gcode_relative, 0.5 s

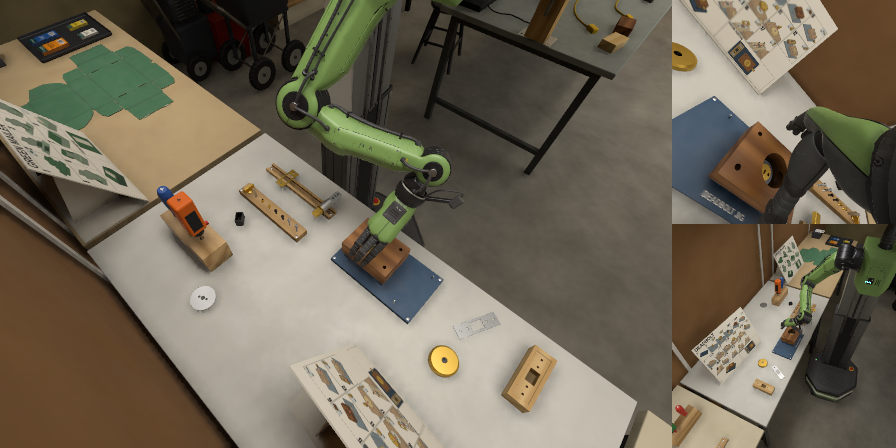R 212 -406 114, -22 5 -97, -10 -99 -3, 96, tips 13 -26 116, 22 114 121, 4 117 124, -13 115 119. Base. Camera 355 -794 806, -31 45 -84, 82 58 1

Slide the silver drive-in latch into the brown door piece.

M100 (base) 0.0 0.0 -4.3
